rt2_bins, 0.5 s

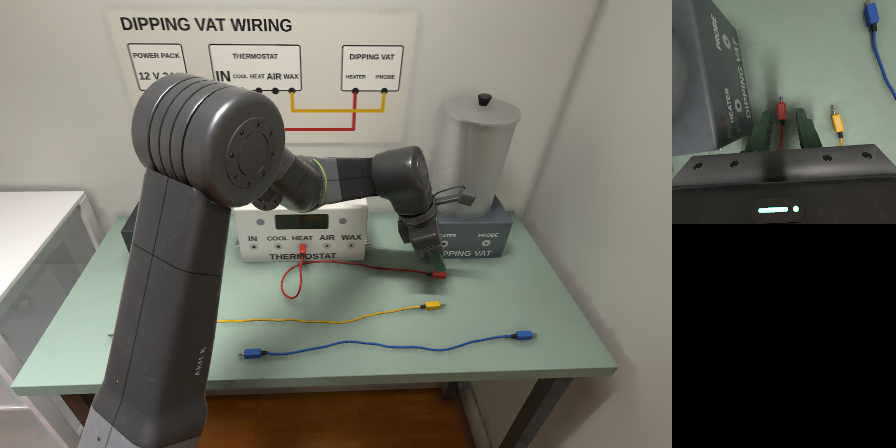R 662 -191 60, 26 -35 -90, -91 -40 -10, 30. Camera 43 -270 593, 71 35 -61, 45 -89 2

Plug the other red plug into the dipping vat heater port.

0 131 128 119 128 130 124 174
